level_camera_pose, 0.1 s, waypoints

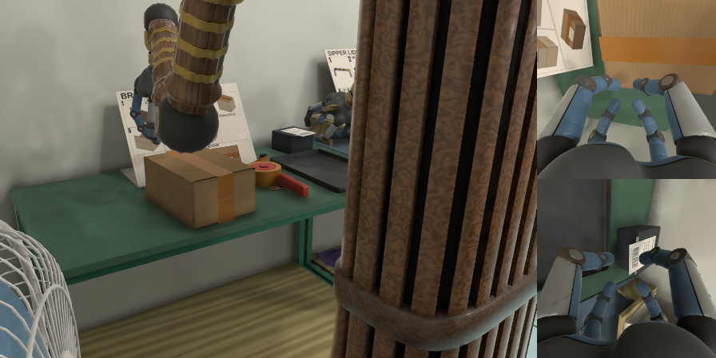R 189 392 1660, -51 67 54, 19 -52 83, 67, tips 0 -44 179, 43 0 179, 0 43 179, -44 0 179. L -277 300 1192, -9 99 11, 99 10 -10, 39, tips 0 29 179, 29 0 179, 0 -30 179, -29 0 179. Base. Camera 1296, 0 33 94, 100 -1 0
R547598665449567554519448583067t500500500i500500500m500500500r500500500 L431575548491599511599510490039t500500500i500500500m500500500r500500500 B500500500

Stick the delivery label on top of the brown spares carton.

R546600667449568553519448584054t500510500i496500500m500496500r504500500 L431575548491599511599510489040t500501501
